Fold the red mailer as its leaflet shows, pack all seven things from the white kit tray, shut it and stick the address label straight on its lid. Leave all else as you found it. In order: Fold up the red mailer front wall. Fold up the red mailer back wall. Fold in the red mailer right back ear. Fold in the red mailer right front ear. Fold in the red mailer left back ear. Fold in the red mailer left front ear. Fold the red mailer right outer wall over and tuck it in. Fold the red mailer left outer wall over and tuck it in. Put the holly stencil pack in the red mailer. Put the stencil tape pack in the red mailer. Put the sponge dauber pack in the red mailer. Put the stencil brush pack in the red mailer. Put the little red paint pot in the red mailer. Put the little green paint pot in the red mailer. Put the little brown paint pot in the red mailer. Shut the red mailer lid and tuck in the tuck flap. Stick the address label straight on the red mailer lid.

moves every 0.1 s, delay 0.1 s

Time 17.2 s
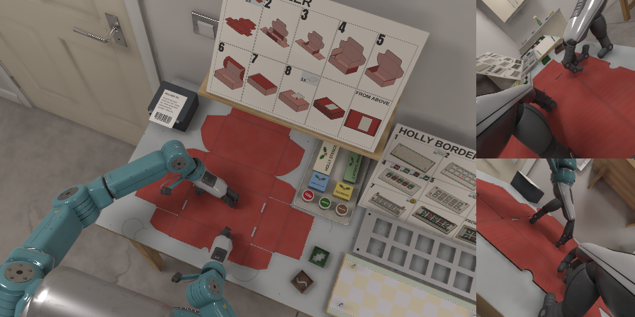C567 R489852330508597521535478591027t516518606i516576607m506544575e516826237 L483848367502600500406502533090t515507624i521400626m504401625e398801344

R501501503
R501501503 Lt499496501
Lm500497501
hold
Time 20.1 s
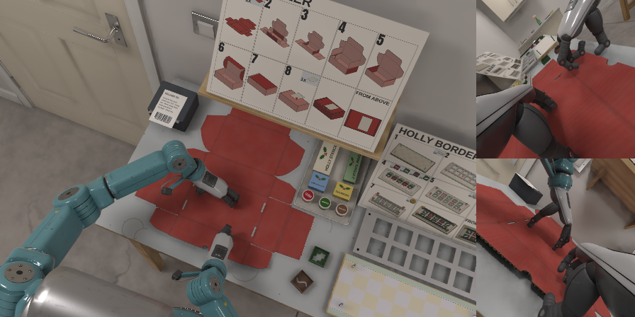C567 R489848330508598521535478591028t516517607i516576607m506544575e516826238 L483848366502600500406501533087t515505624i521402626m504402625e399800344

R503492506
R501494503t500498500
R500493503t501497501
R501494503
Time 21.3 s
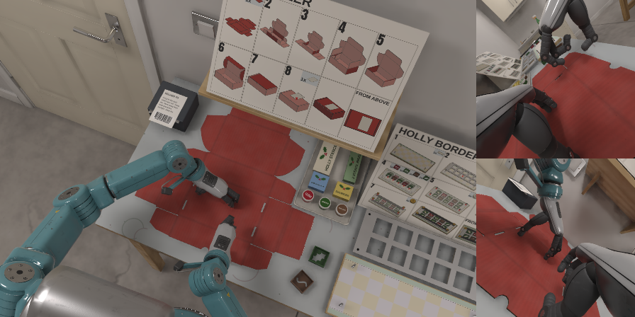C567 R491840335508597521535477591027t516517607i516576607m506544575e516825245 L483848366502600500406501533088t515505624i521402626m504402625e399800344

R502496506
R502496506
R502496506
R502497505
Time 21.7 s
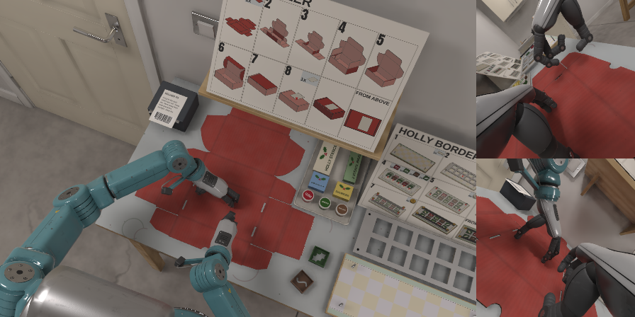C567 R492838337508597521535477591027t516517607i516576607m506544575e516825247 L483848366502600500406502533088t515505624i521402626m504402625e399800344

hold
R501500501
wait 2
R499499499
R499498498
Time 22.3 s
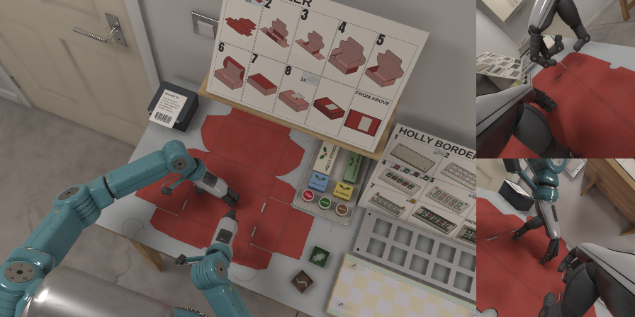C567 R492838338508597521535477591027t516517607i516576607m506544575e516825248 L483848366502600500406501533088t515505624i521402626m504402625e399800344

R498497497
R498498496
R498499495
R498501495
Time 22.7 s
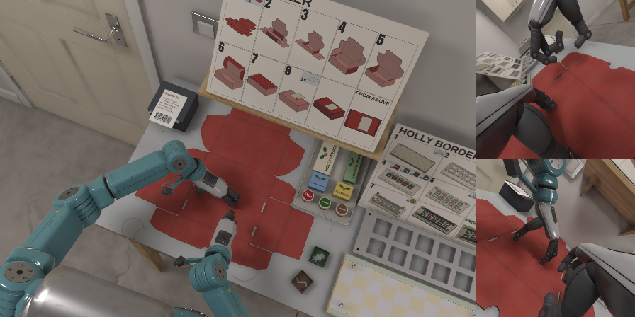C567 R492836337508597521535477591027t516517607i516576607m506544575e516825248 L483848366502600500406501533088t515505624i521402626m504402625e399800344

R498501494
R497501494
R498502494
R498502495
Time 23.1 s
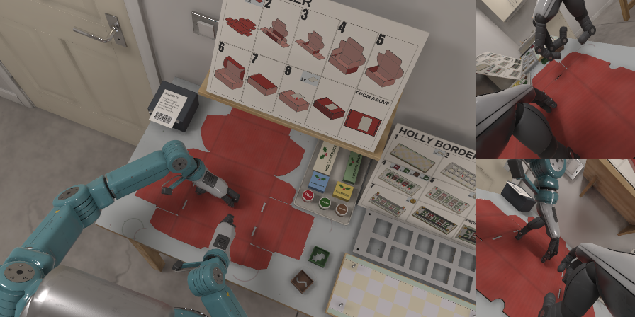C567 R491837334508597521535477591027t516517607i516576607m506544575e516825246 L483848366502600500406501533088t515505624i521402626m504402625e399800344

R499501497
R499500499
hold
hold
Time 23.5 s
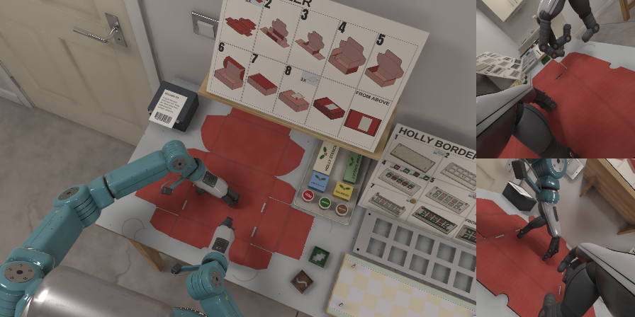C567 R490837332508597521535477591027t516517607i516576607m506544575e516826244 L483848366502600500406502533088t515505624i521402626m504402625e399800344

hold
R498509497
R496517493
R496522492
R498522495
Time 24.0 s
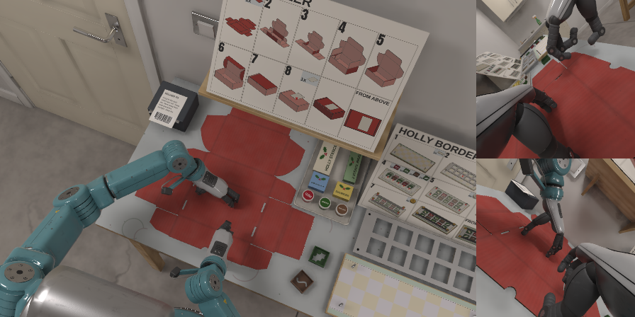C567 R489841330508597521535477591027t516517607i516576607m506544575e515826242 L483848366502600500406501533088t515505624i521402626m504402625e399800344

R499523497e503500491
R499522498
R500515499
R501508501
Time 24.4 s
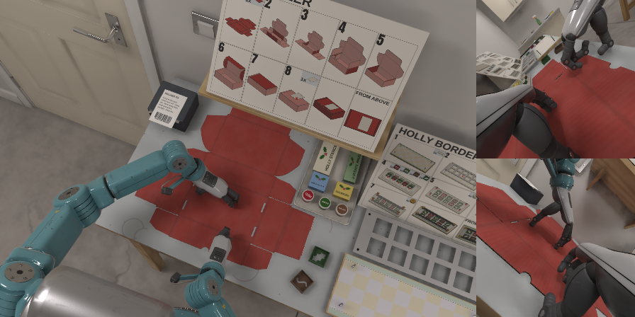C567 R488851329508597521535477591027t516517607i516576607m506544575e516826237 L483848366502600500406501533088t515505624i521402626m504402625e399800344

R501504502
R502503503
R502502503
R502502504
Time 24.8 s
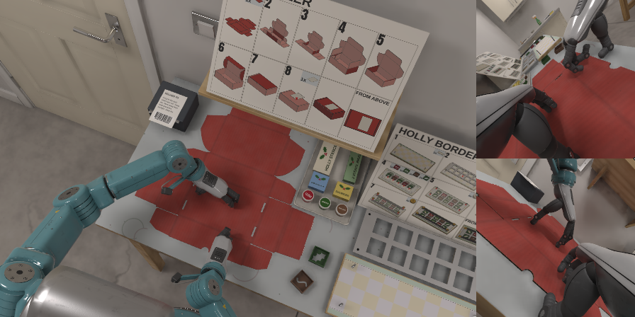C567 R489852329508597521535477591027t516517607i516576607m506544575e516826237 L483848366502600500406501533088t515505624i521402626m504402625e399800344

R502501505
R502501505
R502502505
R502502506t501501499
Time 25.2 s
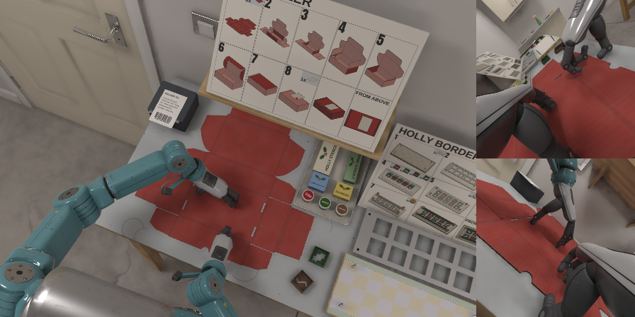C567 R489852330508598521535478591029t516516607i516576607m506544575e516826238 L483848366502600501406501533088t515505624i521402626m504402625e399800344

R503501506
R503499506t501502499
R502498505502501499500t501503499
R501496505504501498500
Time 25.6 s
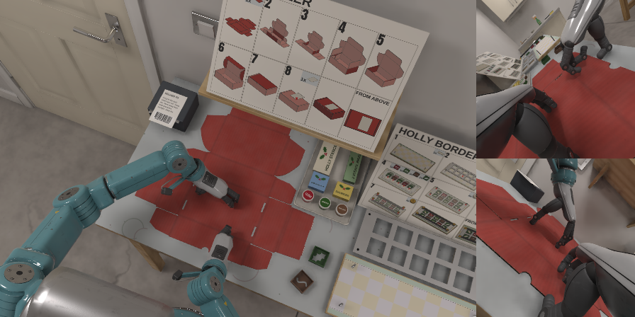C567 R489852331508598520535478591030t516515607i516576607m506544575e516826238 L483848366502600501406501533088t515505624i521402626m504402625e399800344

R501495505506500497500t501505498
R501494505508500497500
R502493505508500497500t501506497
R502493505508500497500
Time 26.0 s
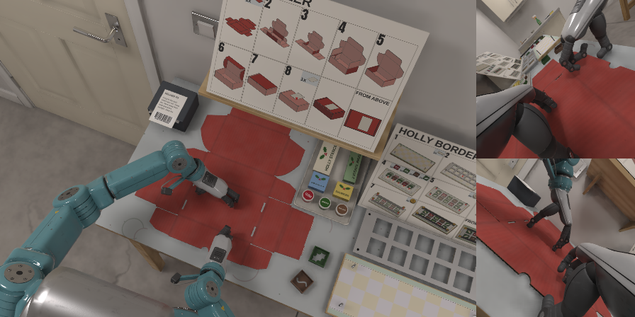C567 R489850331511595528535470589030t516515608i516576607m506544575e516826236 L483848366502600501406502533088t514505624i521402626m504402625e398800344

R502492505508501497500t500506496
R502492506509501497500t500506496
R503492507508500497500t500506496
R503492507508500497500
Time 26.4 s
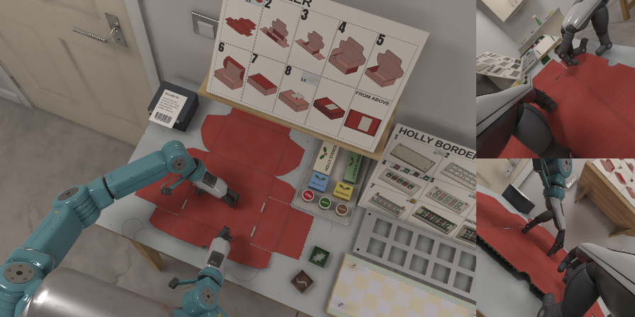C567 R489847330515592537533460585028t517517606i516576607m506544575e516826233 L483848366502600501406502533088t514506624i521402626m504402625e398800344

R504492507508500497500t499505497e505499500
R504493508507500498500
hold
R504499508503501499500t499503498
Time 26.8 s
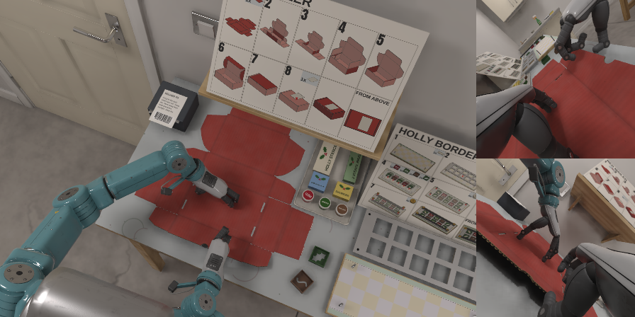C567 R489844331517588545532452582026t516519606i516576607m506544575e517826231 L483848366502600501406502533088t514506624i521402626m504402625e398801344

Rt499502499
hold
Rt500501499
R504499508t500501499
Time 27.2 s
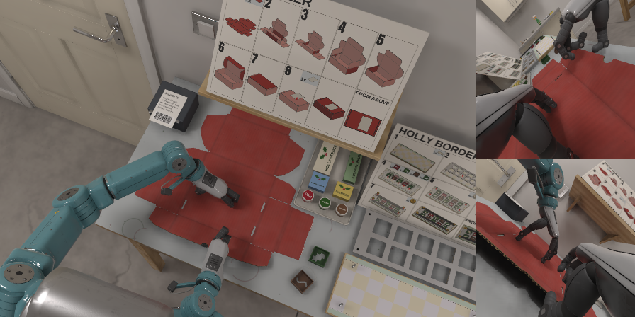C567 R489844331518587546532451581025t516519605i516576607m506544575e517826231 L483848366502600501406502533088t514506624i521402626m504402625e398800344

R504497508t500500499
R505495509
R505494509t500500499
R505493509t500501499
